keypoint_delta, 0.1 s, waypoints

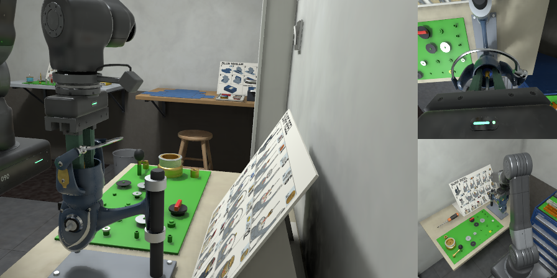R -193 194 530, 0 100 0, -14 0 -99, 23. Base. Camera 373, 1 25 97, 100 -5 0

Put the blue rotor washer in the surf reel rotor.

R500500500501500505499500495 B501500501
